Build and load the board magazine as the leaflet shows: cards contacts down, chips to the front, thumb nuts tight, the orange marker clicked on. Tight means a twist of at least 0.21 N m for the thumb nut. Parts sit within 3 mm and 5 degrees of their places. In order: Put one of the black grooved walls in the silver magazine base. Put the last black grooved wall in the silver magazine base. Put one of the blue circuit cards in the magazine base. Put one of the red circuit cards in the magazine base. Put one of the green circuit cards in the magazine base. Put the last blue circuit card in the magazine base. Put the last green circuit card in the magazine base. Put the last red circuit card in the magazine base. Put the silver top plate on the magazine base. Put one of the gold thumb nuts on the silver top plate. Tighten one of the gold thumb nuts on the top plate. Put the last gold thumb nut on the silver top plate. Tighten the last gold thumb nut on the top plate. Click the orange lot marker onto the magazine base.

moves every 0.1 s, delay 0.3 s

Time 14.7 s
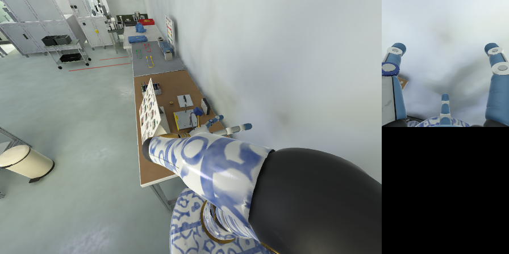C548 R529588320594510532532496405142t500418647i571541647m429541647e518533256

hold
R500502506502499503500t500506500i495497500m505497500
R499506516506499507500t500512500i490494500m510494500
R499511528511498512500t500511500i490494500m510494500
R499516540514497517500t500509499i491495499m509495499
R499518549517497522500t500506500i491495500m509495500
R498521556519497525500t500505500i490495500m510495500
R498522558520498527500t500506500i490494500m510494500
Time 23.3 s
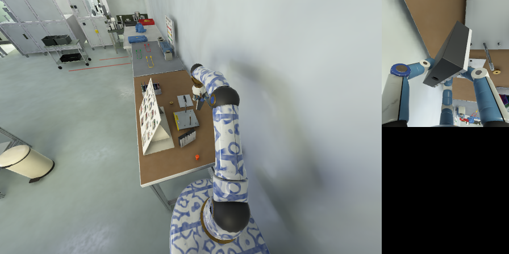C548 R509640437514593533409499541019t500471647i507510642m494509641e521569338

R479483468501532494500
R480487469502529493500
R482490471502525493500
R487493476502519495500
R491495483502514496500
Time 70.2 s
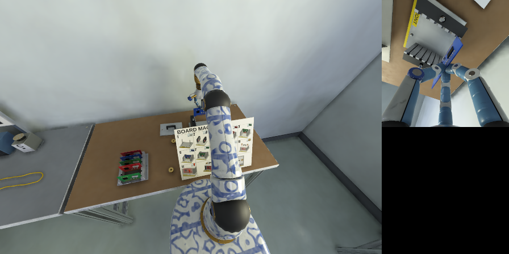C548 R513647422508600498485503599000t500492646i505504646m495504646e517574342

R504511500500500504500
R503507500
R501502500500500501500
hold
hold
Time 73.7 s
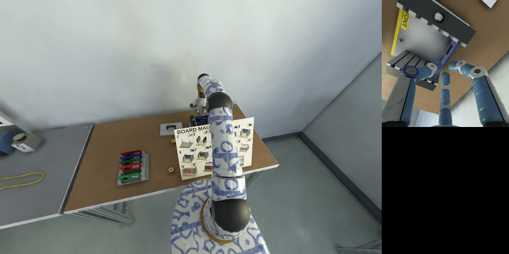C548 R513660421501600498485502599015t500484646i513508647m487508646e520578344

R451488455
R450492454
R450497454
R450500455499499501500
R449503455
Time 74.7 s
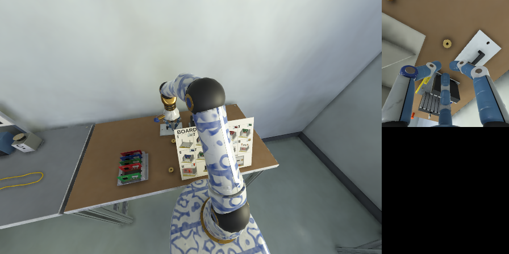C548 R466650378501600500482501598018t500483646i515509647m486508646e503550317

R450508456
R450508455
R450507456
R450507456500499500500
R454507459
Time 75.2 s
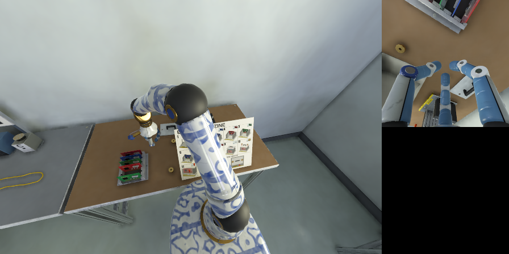C548 R439655355501600500481500598018t500483646i515509647m486508646e492549309

R461508464
R471508474
R480509482
R489506490
R497502497500499501500
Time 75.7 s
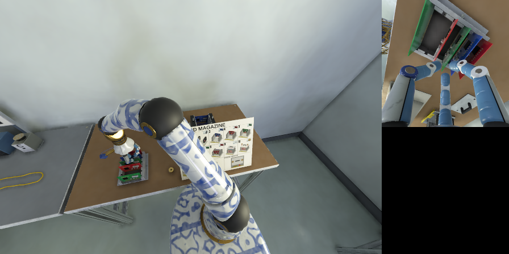C548 R415659333501600500480500598018t500483646i515509647m486508646e478553302

R500499500
hold
hold
hold
R501507500
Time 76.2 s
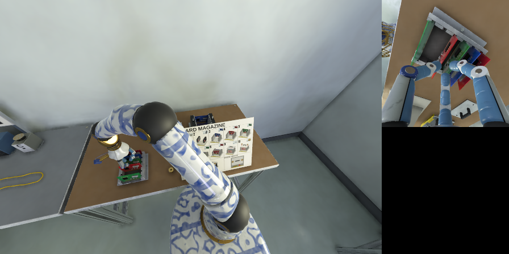C548 R411661330500600500479500598018t500483646i515509647m486508646e474555301

R502514499
R501516499
R501514499
R500509500
hold
hold
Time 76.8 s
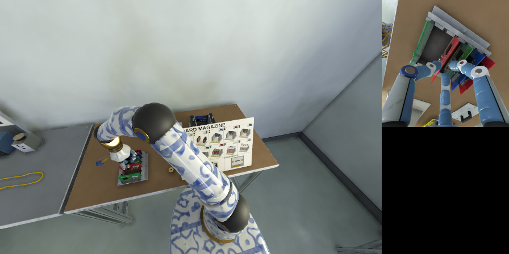C548 R411665330500600500479500598018t500483646i515509647m486508646e473557302

Rt500503500i497498500m502499500
Rt500505500i495497500m504498500
hold
Rt500505500i495497500m504498500
Rt500505500i495497500m504498500
Rt500505500i495497500m504498500
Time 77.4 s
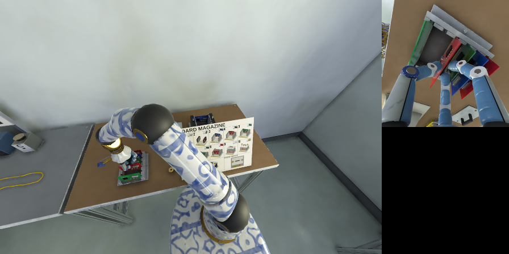C548 R411668330500600500479500598014t500485647i513508647m487508646e472558302

Rt500500499i495497499m504497500
Rt500502499i497498498m501499499
Rt500508496i491494494m508495495
Rt500514493i484490488m515491489
Rt500517491i480487485m519489486
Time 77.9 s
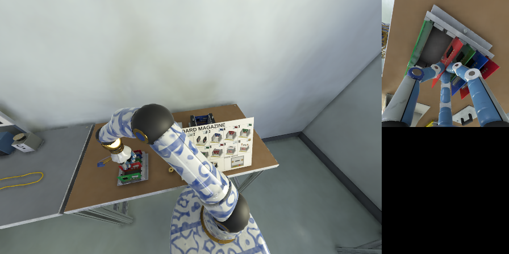C548 R411668330500600500479500598003t500490647i507505648m492505647e472558302

Rt500516491
hold
Ri482488486
hold
R500498500
R501489500
R501478500e510491500
R501467499e514488497
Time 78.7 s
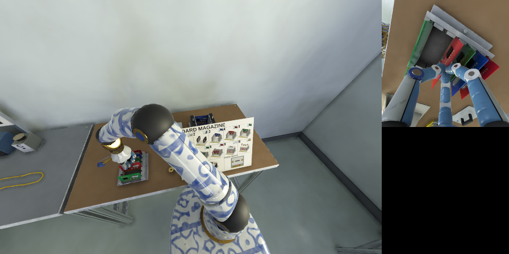C548 R411668330500600500479500598000t500492646i505504646m494504645e472558302

R501460500e514486494
R502456501e514486492
R507458505
R522469518
R537481531499501499500
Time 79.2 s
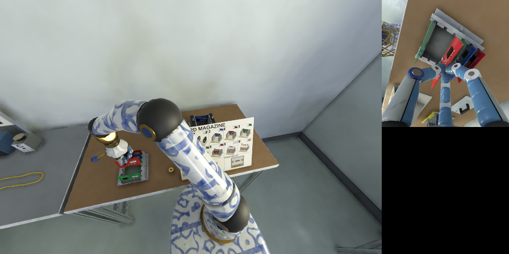C548 R412653330500600500479499598000t500492646i505504646m494504645e478553300

R546489539
R546492542500501499500
R546493543
R546493544501500498500
R545493545
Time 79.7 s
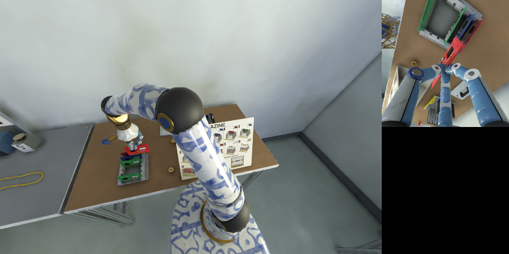C548 R428640343500600500480500598000t500492646i505504646m494504645e489546300

R543492545500501498500
R543491546
R543491546i483488487
R544491546501501499500
R544492545
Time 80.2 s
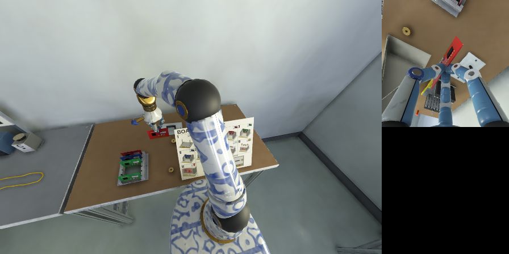C548 R452636367502600500481501598000t500492646i505504646m494504645e498545306

R545492544501501498500
R547494542i481488486
R549497541
R550500539501501499500
R551503537
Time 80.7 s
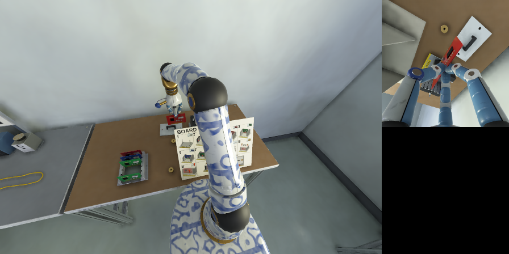C548 R475632391504600500483500598000t500492646i505504646m494504645e504549317

R551506534
R547509530501500499500
R541512525
R530513518501501499500
R520512511501501499500
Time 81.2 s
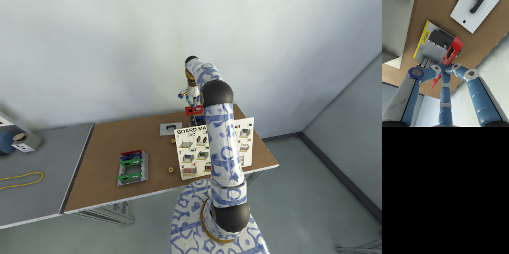C548 R502633411505600500484501599000t500492646i505504646m494504645e512558329

R510507505
hold
hold
R500499500
R500501500
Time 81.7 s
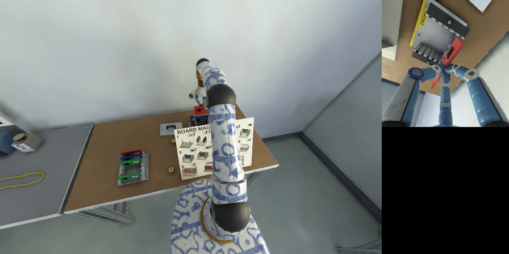C548 R514639417506600501484500599000t500492646i505504646m494504645e518566336

R500507499499500500500
R500513499
R501514499499499500500
R501511500
R500508500
R499507500
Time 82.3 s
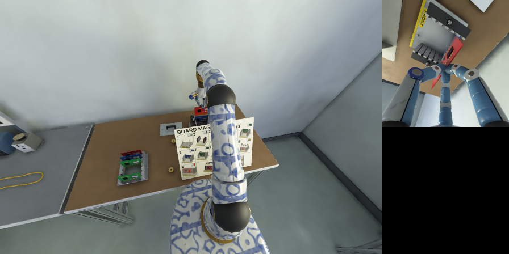C548 R514641417507600500484501599000t500492646i505504646m494504645e518566337

R499505500
R498503500
R498502499
R499503499500500501500
R501505500499500502500
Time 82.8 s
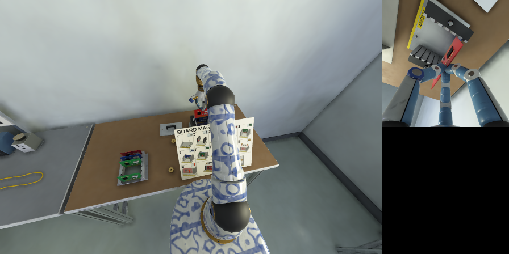C548 R514646417507600500483501599000t500492646i505504646m494504645e518568338

R502508501499500503500
R503511501499500504500
R504512500500501504500
R503507500
hold
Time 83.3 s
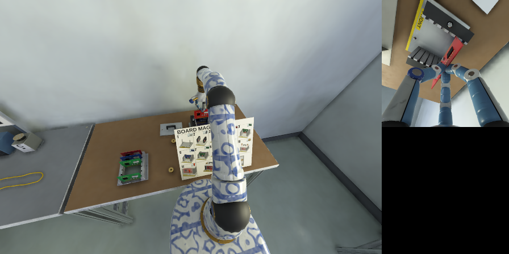C548 R514649417504600499483502599000t500492646i505504646m494504645e518569338

hold
hold
R500509500
R500518500
R501525501
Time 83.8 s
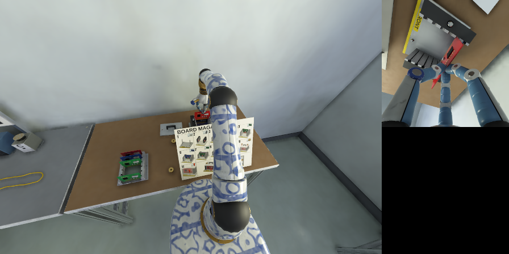C548 R515652417501600499484501599000t500492646i505504646m494504645e520569339

R501526501
R501524500
R500518500
R500510500
hold
